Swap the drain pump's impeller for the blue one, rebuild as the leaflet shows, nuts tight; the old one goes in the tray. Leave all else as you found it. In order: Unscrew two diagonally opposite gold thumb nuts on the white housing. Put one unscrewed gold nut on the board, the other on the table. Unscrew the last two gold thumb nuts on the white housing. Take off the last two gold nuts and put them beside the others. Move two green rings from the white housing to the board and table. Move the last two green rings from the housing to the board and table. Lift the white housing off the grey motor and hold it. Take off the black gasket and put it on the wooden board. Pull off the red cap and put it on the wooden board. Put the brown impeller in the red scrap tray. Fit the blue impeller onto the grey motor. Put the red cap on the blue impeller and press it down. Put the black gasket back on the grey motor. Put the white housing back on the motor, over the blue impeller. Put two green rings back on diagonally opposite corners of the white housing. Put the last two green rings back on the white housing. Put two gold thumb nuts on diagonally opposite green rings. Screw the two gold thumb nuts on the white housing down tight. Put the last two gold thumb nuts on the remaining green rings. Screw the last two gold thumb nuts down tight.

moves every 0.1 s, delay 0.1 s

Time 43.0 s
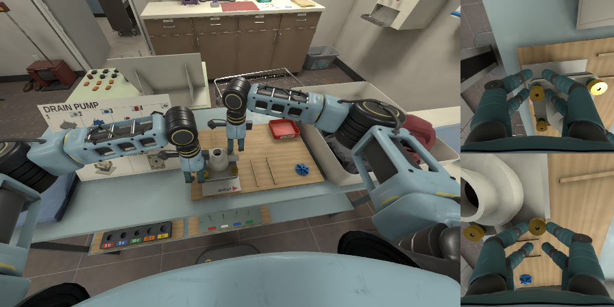C555 R502613336500600500496500600023t519481631i519519632m481514630r481487630e572558306 L470614307500600500496500600012t519514630i519486630m481480631r481519631e400558278 E491554

R499499503500475500500m500478485r500522485 L502498494500475500500t500486492i500522486m500536479
R497499507500451500500t500525488i500464479m500480487r500520487 L503498491500451500500m500535479
R495499509500434501500 L505498489500434500500r500466480
R493499509500427501500e489495503 L507498489500427500500e504505502
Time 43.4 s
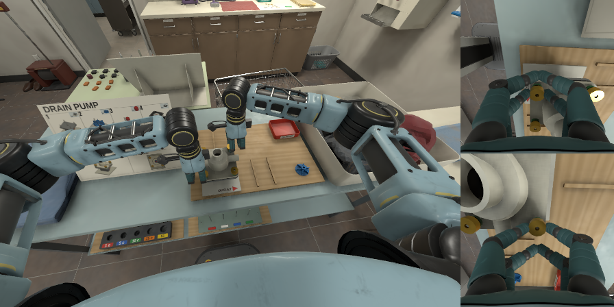C555 R502614337500600500472500596020t519482630i519518631m481506626r481496625e572558306 L470614305500600500472500596000t519507626i519497625m481482631r481518630e400559277 E491554

R491499507500425501500e489494503 L510498491501425500500
R489499505500424500500e487494503 L511498493501424499500
R488499503500424500500e485497503 L513499496501424499500
R488499500501429500500e486498503 L512499498500429499500
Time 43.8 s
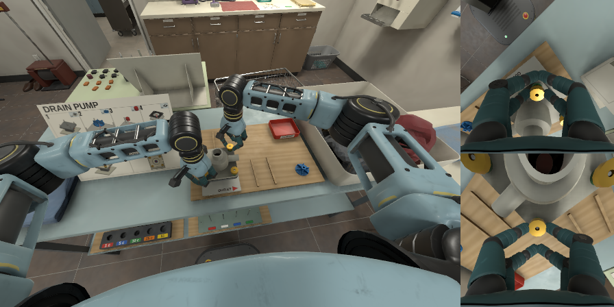C555 R499613340499600500409500540020t519483630i519518631m481506626r481496625e568556307 L473614302499600500409499540000t519507626i519497625m481482630r481518630e401561278 E491554

R491499499501450501500e491498502 L509499500500449499500
R495499498500473500500e494499501
hold
R499499499500498500500 Lm500534480
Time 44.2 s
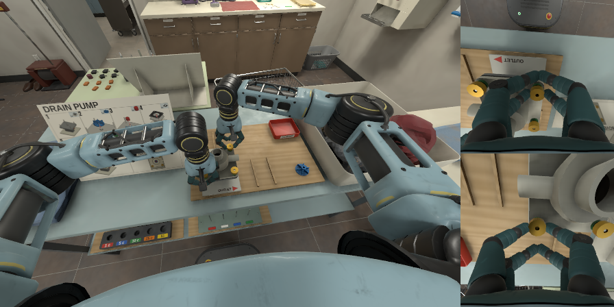C555 R496613341499600500403499476020t519482630i519518631m481506626r481496625e565555308 L476614301500600500403500476000t519507626i519497625m481482630r481518630e404563279 E491554

hold
Rt500520491i500470484m500484490r500516490 Li500517489
R499498498t500508498i500488496m500494497r500506497 Lt500494497i500510494m500527486r500473486
Rt500499500i500501500m500501500r500499500 L500499500500499500500t500506502i500494502m500510496r500490496
Rt500497500i500503500m500503500r500497500 Lt500516504i500480506m500495500r500505500
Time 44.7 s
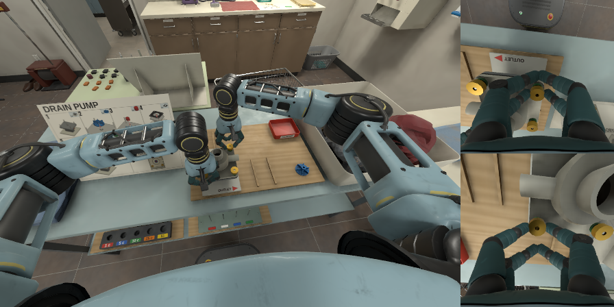C555 R496613341499600500403499474020t519482630i519518631m481506626r481495625e565555308 L476614301500600500403500475000t519507626i519497625m481482630r481518630e404563279 E491554

R500498498501503500500t500496499i500505500m500504500r500496500 L499499500501502500500t500517505i500479506m500493501r500507501
R504498499501523500500t500495500i500506500m500511503r500489503 L496499499501523500500t500512503m500492501r500507501
R508498499500547500500t499495500i500504500m500513504r500486504 L492499498500547500500m500495501
R511499498500565501500t499498501m500512504r500487504 L490499499500565500500m500498500r500502500
